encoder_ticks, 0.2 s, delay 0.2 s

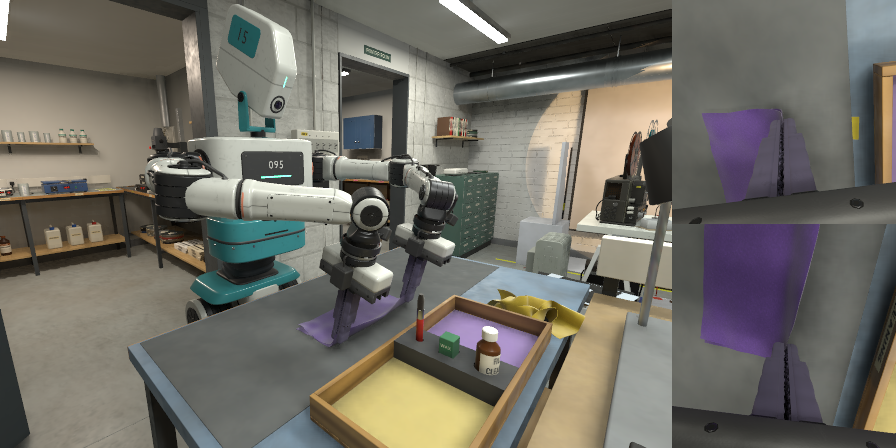R joints 86 19 -93 66 -81 95 -43, 501 -121 31, -25 0 -97, 97 0 -25, 2. L joints 88 19 -96 66 101 -93 -43, 501 118 33, -25 0 -97, 97 0 -25, 2. Torso joints 366. Base. Camera 892 -532 364, -68 70 -20, 72 70 -1
3029,2268,991,2800,1127,3128,1557,2,3050,2264,957,2803,3202,986,1560,2,366,0,0,2048

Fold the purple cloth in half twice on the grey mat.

3020,2258,987,2778,1121,3121,1545,3,3040,2255,956,2781,3198,989,1546,3,366,0,0,2048
